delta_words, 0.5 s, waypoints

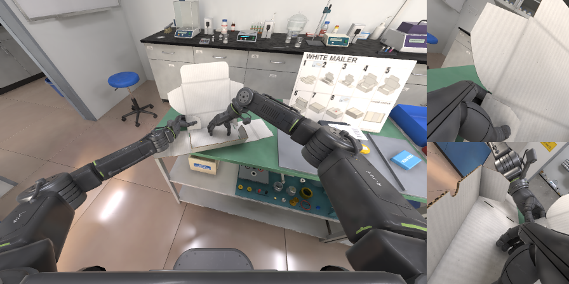R 30 457 461, -1 100 1, -100 -1 2, 65, tips 13 1 105, 17 78 105, 3 79 105, -11 79 102, -23 79 90. L -90 427 517, 88 26 40, 41 1 -91, 10, tips 13 -27 104, 17 -54 105, 3 -47 105, -10 -49 102, -23 -50 91. Base. Head 0 48. Camera 1271, 0 74 67, 100 0 0

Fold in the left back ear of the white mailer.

R right 1 down 12 tipnear 1 close 15t501506501i500500500m500500502r500500500l500501499 L down 1 away 1 tipaway 0 close 10t500491498i500505499m500505499r500505500l500505500 B500500500 E499500
